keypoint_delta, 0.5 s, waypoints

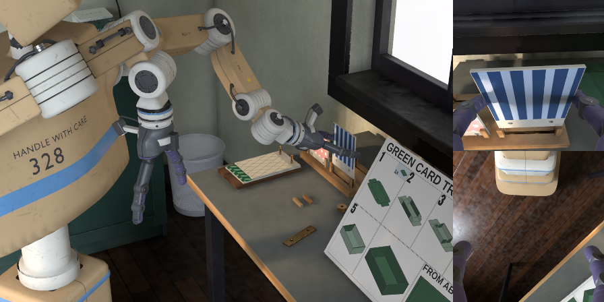R -132 702 1167, 0 100 0, 47 0 88, 126, tips 0 -74 146, 0 74 147. L 279 896 1725, 82 43 38, 42 -1 -91, 94, tips 0 56 146, 0 -54 147. Base. Camera 1015, -1 46 89, 100 2 0

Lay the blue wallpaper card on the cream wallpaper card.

R500500500500500500500500500 L486443516496490540461587444t500479500i500531498 B500500500
